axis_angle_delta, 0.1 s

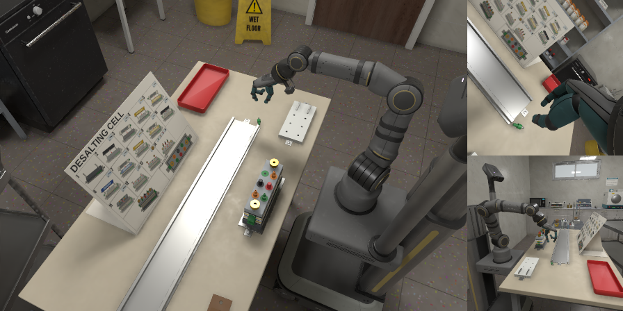R 464 -101 149, 0 0 -100, 99 13 0, 11, tips 13 23 105, 13 57 105, 5 37 62. Base. Camera 189 754 1033, 24 -54 -80, -92 -40 0

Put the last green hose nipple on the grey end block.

position: 1.0 -2.5 -3.6; rotation: 0.00 0.00 1.00 12.0; gripper: 1.5; thumb: 0.0 -0.2 0.0; index: 0.0 0.2 0.0; middle: 0.0 0.0 0.0
base: 0.0 0.0 0.0
